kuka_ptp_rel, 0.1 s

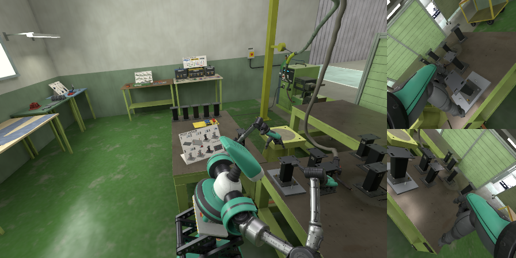R joints 127 62 -54 111 92 -95 31, 522 -208 346, 9 4 -99, 93 34 10, 71, tips 15 -12 123, 16 105 124, 6 43 74, -10 40 66, -21 39 60. L joints 109 53 -31 112 82 -107 30, 521 213 343, 9 -4 -99, -93 35 -10, 71, tips 15 12 123, 15 -104 124, 6 -44 74, -10 -40 66, -21 -39 60. Torso joints 60. Base. Camera -121 -811 1075, 7 89 -44, 99 -12 -8

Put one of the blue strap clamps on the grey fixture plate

R: PTP_REL {A1 0.07, A2 0.05, A3 0.06, A4 0.10, A5 0.06, A6 -0.06, A7 0.07}
R: GRIP(71.6)
L: PTP_REL {A1 0.04, A2 0.05, A3 0.08, A4 0.11, A5 0.08, A6 -0.06, A7 0.07}
L: GRIP(71.8)
SET_base({forward -26.5, left 3.4, turn_left 0.08})
